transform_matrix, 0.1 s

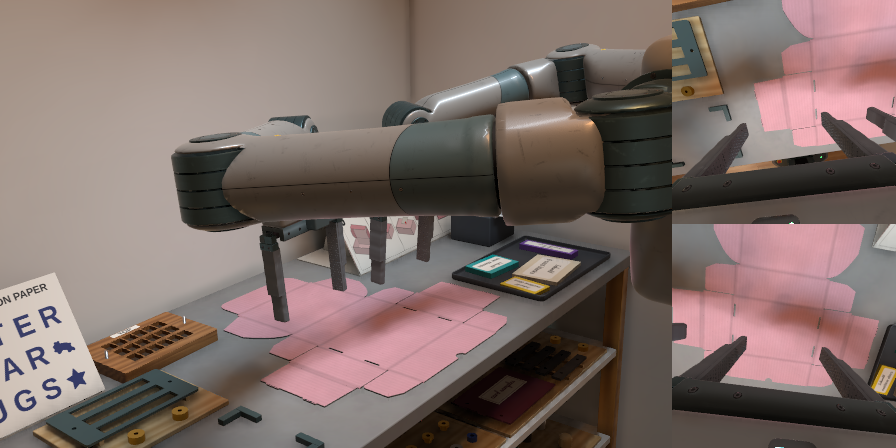R 638 -107 132, 7 1 -100, 5 -100 0, 128. L 637 123 144, -6 -4 -100, 5 -100 4, 128. Base. Camera -241 964 646, 66 -69 -30, -73 -69 -4
right matrix: 0.996 0.054 0.073 0.638 0.054 -0.999 0.006 -0.107 0.073 -0.002 -0.997 0.132; gripper: 0.128
left matrix: 0.997 0.052 -0.058 0.637 0.050 -0.998 -0.040 0.123 -0.060 0.037 -0.997 0.144; gripper: 0.128
base: 0.000 0.000 0.000

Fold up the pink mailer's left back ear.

right matrix: 0.996 0.054 0.073 0.638 0.054 -0.999 0.005 -0.107 0.073 -0.001 -0.997 0.132
left matrix: 0.999 0.051 -0.016 0.648 0.051 -0.999 0.010 0.123 -0.015 -0.011 -1.000 0.149
